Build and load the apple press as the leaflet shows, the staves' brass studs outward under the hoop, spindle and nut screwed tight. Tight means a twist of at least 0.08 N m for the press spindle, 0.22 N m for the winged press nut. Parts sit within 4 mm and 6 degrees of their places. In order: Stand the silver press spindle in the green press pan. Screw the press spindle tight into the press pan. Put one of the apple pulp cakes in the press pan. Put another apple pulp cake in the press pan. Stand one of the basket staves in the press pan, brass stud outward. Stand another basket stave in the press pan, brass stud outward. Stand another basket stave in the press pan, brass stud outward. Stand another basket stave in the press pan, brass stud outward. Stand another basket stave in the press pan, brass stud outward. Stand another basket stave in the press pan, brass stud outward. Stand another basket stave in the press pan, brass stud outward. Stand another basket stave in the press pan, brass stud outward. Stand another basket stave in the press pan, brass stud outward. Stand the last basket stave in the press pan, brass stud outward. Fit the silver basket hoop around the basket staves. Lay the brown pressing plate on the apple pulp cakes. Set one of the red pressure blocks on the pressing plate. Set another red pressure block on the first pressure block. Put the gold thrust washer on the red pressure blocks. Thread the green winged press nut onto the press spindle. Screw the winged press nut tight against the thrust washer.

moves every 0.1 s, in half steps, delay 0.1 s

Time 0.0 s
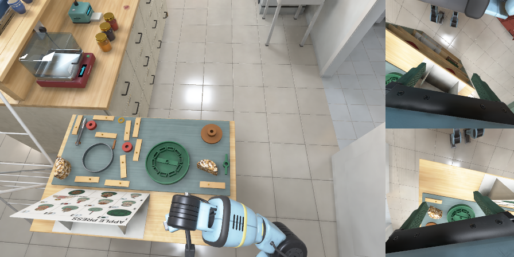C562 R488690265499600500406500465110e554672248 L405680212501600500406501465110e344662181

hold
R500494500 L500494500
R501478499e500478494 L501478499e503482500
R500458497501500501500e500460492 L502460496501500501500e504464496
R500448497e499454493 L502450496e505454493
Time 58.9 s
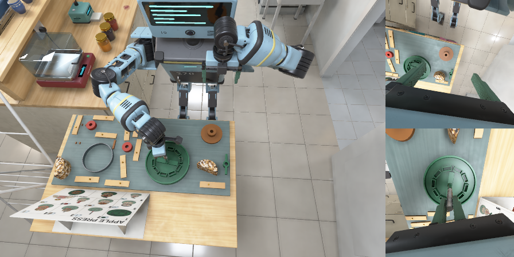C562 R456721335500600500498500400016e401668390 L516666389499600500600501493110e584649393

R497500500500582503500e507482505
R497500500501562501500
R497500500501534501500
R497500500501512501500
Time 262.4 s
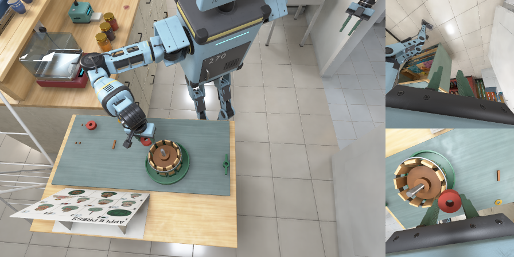C562 R445711346500600500401500517050e392668403 L688703493470587461576497435034e637646552

R582462481500506500500
R560486486500506500500
R537504491500506500500
R517508495
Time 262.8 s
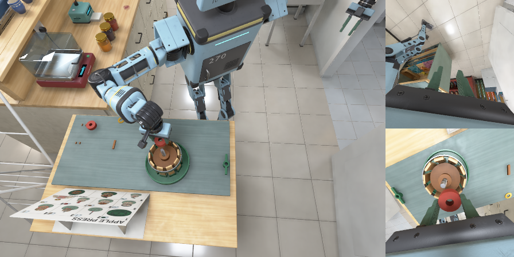C562 R456708343500600500402500521050e399673391 L688703493470587462576497435034e637646552

R507504499
hold
hold
hold
R495500480
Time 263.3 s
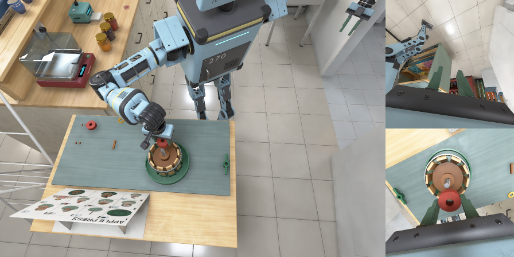C562 R457709343500600500402500521050e400674391 L688703493470587461576497435034e637646552

R491502460497500500500
R492504461
R496508474
R498510489
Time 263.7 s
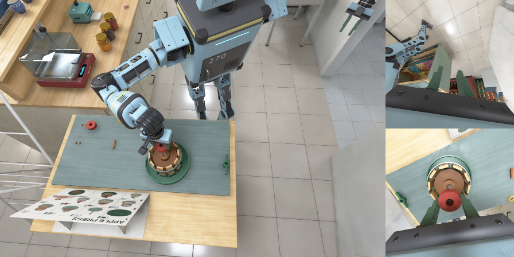C562 R456710336500600499402500521050e402675388 L688703493470587461576497435034e637646552

R500512497
R500512500
R500512500
R500508500
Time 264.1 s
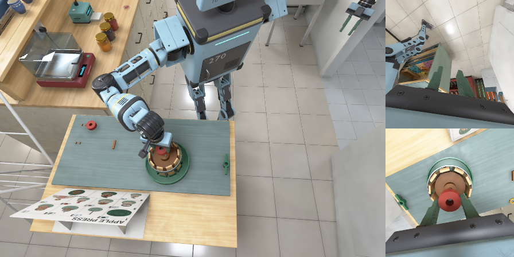C562 R456712335500600499402500521050e402676388 L688703493470587461576497435034e637646552

hold
hold
hold
R500522500
R500544500
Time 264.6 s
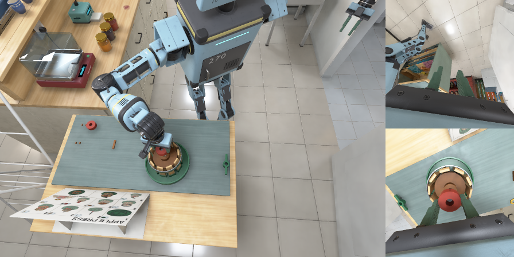C562 R456713335500600499402500521050e402676388 L688703493470587461576497435034e637646552

R500554500
R500550500
R500536500
R500520500
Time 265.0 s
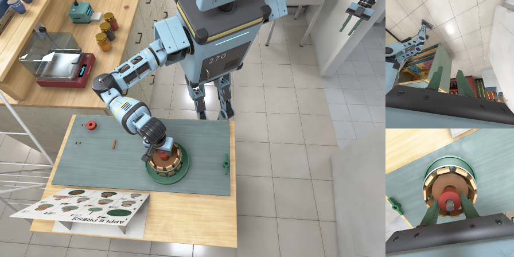C562 R456724335500600499402500521050e401677389 L688703493470587461576497435034e637646552

R500510500
R500508500
R500506500
hold
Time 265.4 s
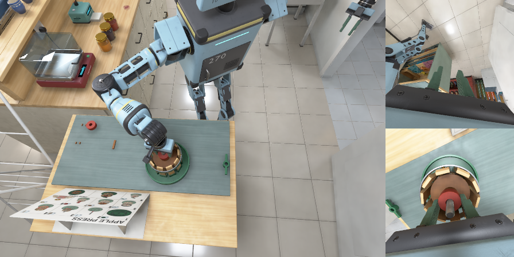C562 R456727335500600499402500521050e401677390 L688703493470587461576497435034e637646552

hold
R500502500500500500514
R500502500500500500513
hold
hold
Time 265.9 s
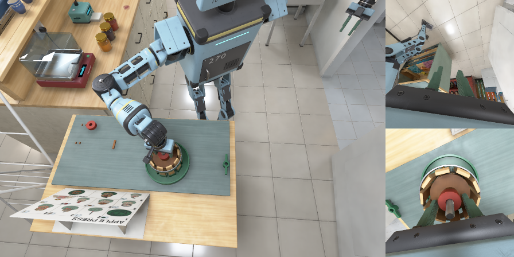C562 R456727335500600499402500521063e401677390 L688703493470587461576497435034e637646552

R500488500
R500470500
R501458499
R500456500
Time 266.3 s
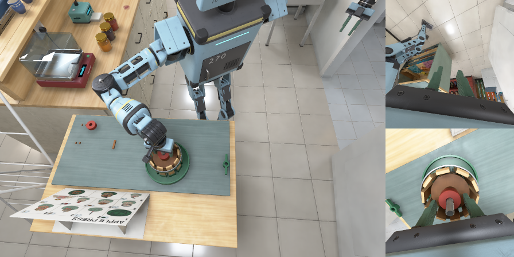C562 R456723335500600499402500521063e401677389 L688703493470587461576497435034e637646552

R500454500
R499454501500502500500
R485452508500510500500
R461448519500522500500
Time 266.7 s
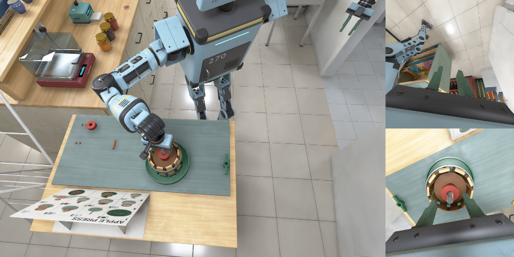C562 R456713335500600499403501523063e401675389 L688703493470587461576497435034e637646552

R433454533500528500500
R405472547500528500500
R391492555500526500510e443452604
R386502556500524500500e453456609
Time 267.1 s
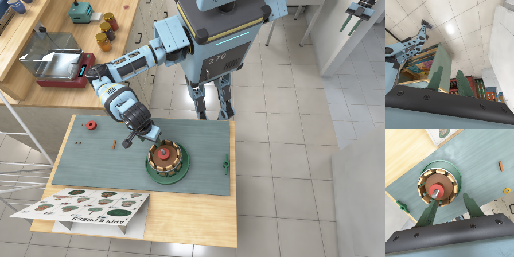C562 R439705344500600498409501542063e390666406 L688703493470587461576497435034e637646552

R388512555501522499500
R391518555501518499500
R391522555501518501500
R389524553501518501500e491480592
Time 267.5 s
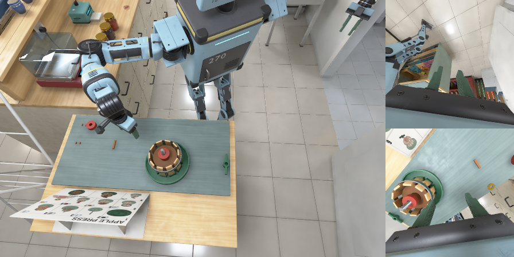C562 R415708356501600499417501555073e384658430 L688703493470587461576497435034e637646552

R391528552500518500500e495488582
R394532552500516500500e499492574
R392534553500516500500
R394540552500518500500
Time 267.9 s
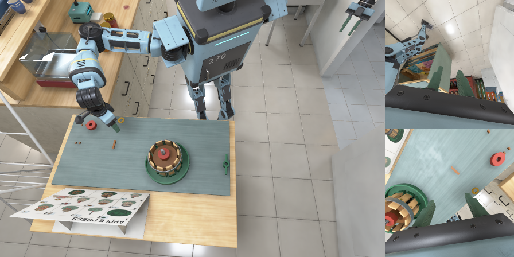C562 R391715367501600499425501566073e384656446 L688703493470587461576497435034e637646552

R394542552501518501500
R395546551501518501500
R399550550499520501500
R401556548499522501500e499524520
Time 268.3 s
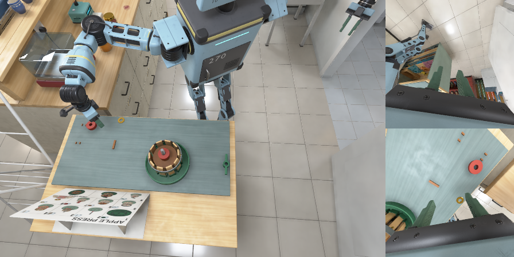C562 R368724379501600500435501576073e384657454 L688703493470587461576497435034e637646552

R408562544501522501500e497530508
R421568538501522501500
R442564528501522501500
R468554515501520501500
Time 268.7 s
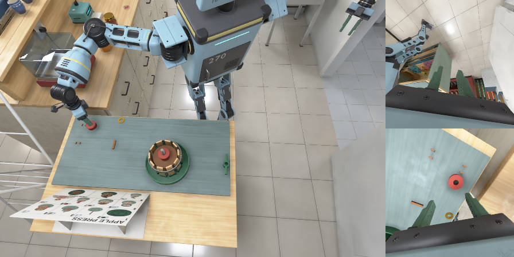C562 R348740389501600500450501587073e383663454 L688703493470587461576497435034e637646552

R487536506499514501500
R496518501499506501500
hold
hold
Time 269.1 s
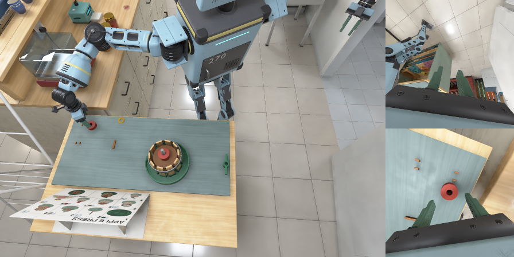C562 R346745390500600500456501590073e383665453 L688703493470587461576497435034e637646552

hold
R499520499
R497542497
R497548497
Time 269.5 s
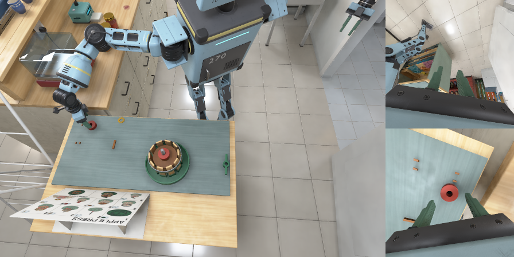C562 R346750389500600500456500590073e383667451 L688703493470587461576497435034e637646552

R497542497
R499536499
R501530501500502500460
R500518500500502500460
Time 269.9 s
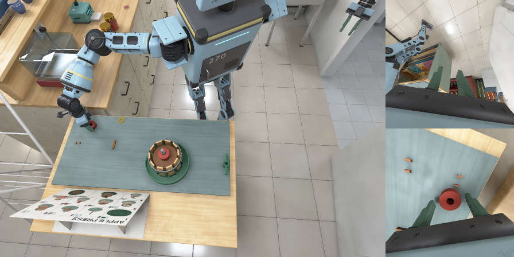C562 R346758389500600500456500590064e383671449 L688703493470587461576497435034e637646552

R500506500500500500460
R500502500500500500460
R500502500500500500490
R500502500500500500490
R500502500500500500490
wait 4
R500478500
